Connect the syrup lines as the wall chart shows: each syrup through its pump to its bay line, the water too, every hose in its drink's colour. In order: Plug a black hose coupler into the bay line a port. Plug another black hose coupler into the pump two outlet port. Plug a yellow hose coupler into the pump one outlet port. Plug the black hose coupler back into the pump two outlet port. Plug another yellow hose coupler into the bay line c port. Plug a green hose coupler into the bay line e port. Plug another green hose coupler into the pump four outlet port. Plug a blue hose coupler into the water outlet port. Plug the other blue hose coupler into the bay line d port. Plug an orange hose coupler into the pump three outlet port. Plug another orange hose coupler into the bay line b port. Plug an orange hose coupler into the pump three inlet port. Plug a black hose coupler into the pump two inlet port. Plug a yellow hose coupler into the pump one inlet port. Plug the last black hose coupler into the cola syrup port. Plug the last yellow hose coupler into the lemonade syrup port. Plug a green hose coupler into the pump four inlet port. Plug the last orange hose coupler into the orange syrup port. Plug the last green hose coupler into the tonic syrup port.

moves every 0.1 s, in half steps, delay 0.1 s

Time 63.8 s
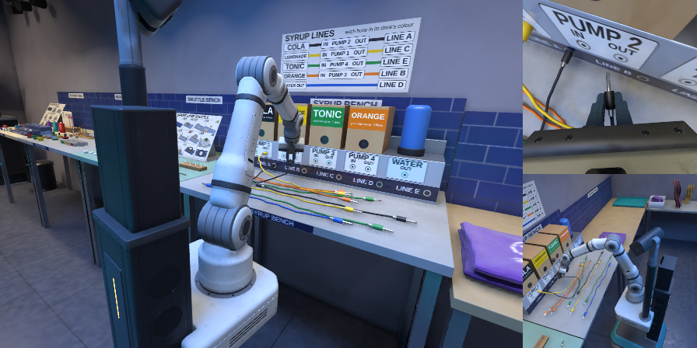C516 R536566544510586549598500480014e495483435

R499482506500538500500
R499484509500538500500
R499490509500534500500
R500496507500530500500
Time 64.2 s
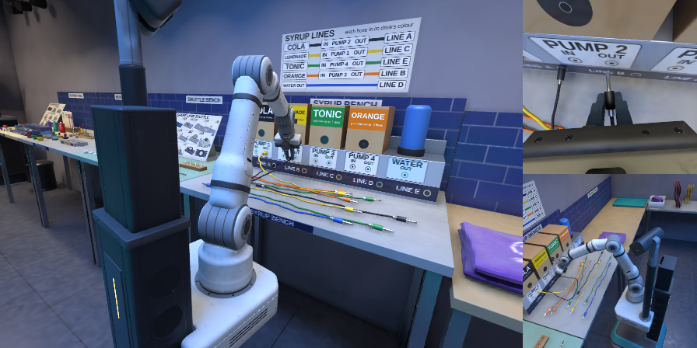C516 R535563545523586545589500455014e492483436

R501504505500522500500
R501510503500514500500
R500508500
R500504500
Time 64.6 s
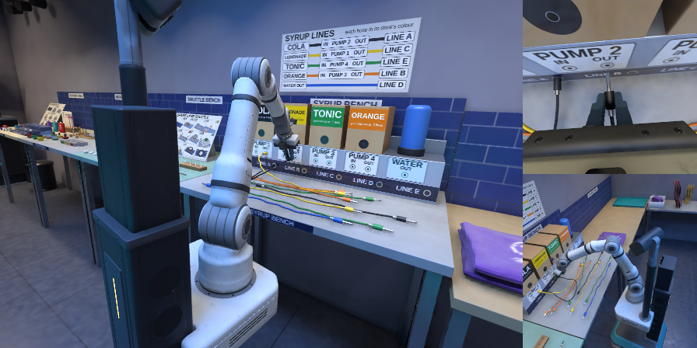C516 R535564546528586542583500445014e492483438

hold
R500500500
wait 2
R501500503496500502500
R502500504491502507500
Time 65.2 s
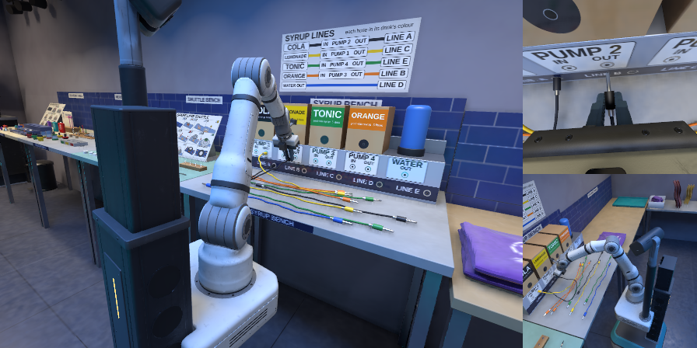C516 R535565546528587542584500445014e492484438

R504502505489502507500
R507502509489502507500
R506500513
R510500518
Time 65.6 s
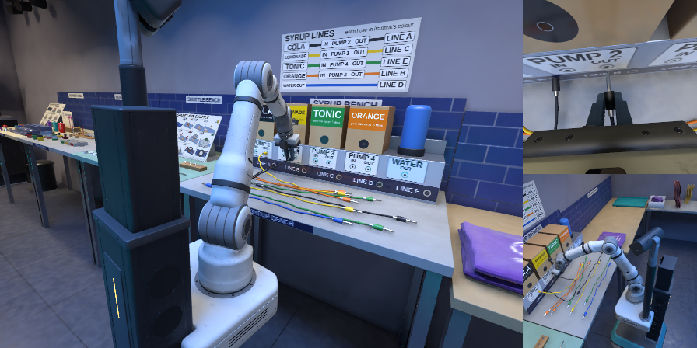C516 R537565548524591535583500444014e494486443

R512500519500500500500
R516500521
R516500523
R516500523
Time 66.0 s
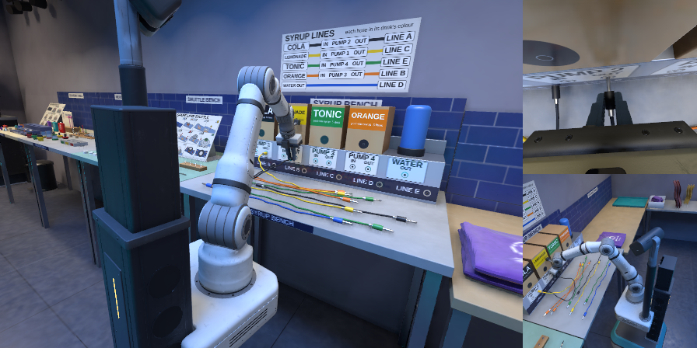C516 R539565551523591534583500444014e496488446

R517500526
R518500525
R516500521
hold
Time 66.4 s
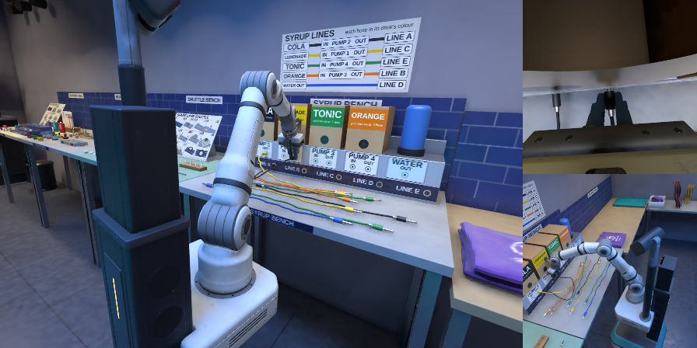C516 R541565555523592533583500444014e498491450

R502500501
R499500495
R497498494
R497498494
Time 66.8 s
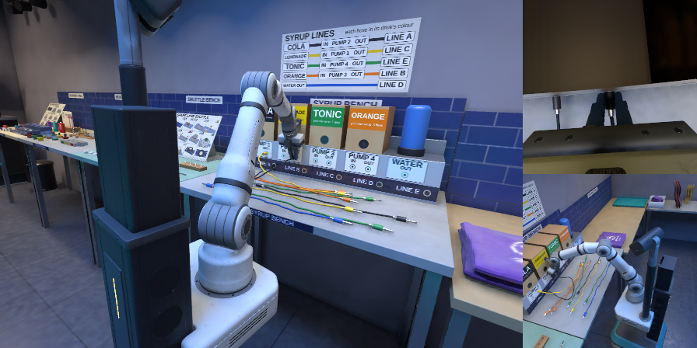C516 R541565556523591535583500444014e497490449

hold
hold
R497498494499500502515
R497498494499500502508
hold
